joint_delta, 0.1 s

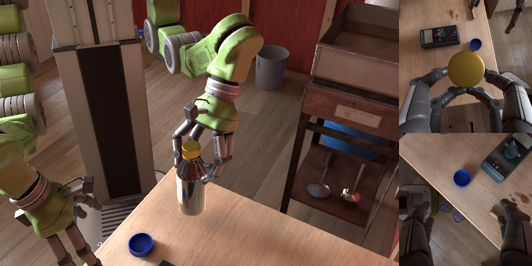R joints -5 43 10 69 138 157 129, 636 -54 67, 2 40 -92, 100 -1 2, 126, tips 18 -74 147, 18 74 147, -18 74 147, -18 -74 147. L joints 8 -4 89 41 79 -141 94, 580 168 144, 29 -35 -89, -81 -58 -4, 49, tips 19 33 146, 18 -32 146, -18 -4 139, -18 6 139. Torso joints 657. Camera 1085 40 663, -75 19 -64, 25 97 0

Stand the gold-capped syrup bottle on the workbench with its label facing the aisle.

R500499501501499501499500 L496518484468524478463485t500465485i500550473m500522487r500477486
